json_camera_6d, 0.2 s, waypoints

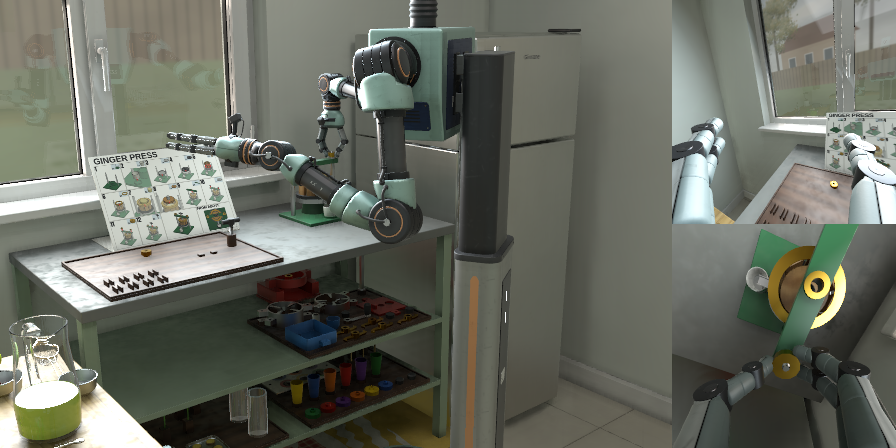R -12 -246 2627, 1 97 25, -88 -11 45, 19, tips 0 -18 144, 12 17 146, -12 18 146. L -346 -196 1821, -91 -18 38, 39 -7 92, 126, tips 0 75 145, 12 -74 147, -12 -74 147. Base. Camera 650, -1 -97 -26
{"right": {"position": [-0.012, -0.246, 2.627], "rotation": [-0.467, 0.227, -0.854, -0.884, -0.110, 0.454], "gripper": 0.019, "thumb": [0.000, -0.018, 0.144], "index": [0.012, 0.017, 0.146], "middle": [-0.012, 0.018, 0.146]}, "left": {"position": [-0.346, -0.196, 1.821], "rotation": [0.137, -0.982, -0.130, 0.393, -0.066, 0.917], "gripper": 0.126, "thumb": [0.000, 0.075, 0.145], "index": [0.012, -0.074, 0.147], "middle": [-0.012, -0.074, 0.147]}, "base": [0.000, 0.000, 0.000]}

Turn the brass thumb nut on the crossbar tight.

{"right": {"position": [-0.014, -0.246, 2.626], "rotation": [-0.851, 0.139, -0.506, -0.525, -0.212, 0.825], "gripper": 0.004, "thumb": [0.000, 0.010, 0.130], "index": [0.012, -0.004, 0.137], "middle": [-0.012, -0.003, 0.137]}, "left": {"position": [-0.346, -0.196, 1.821], "rotation": [0.137, -0.982, -0.130, 0.393, -0.066, 0.917], "gripper": 0.126, "thumb": [0.000, 0.075, 0.145], "index": [0.012, -0.074, 0.147], "middle": [-0.012, -0.074, 0.147]}, "base": [0.000, 0.000, 0.000]}
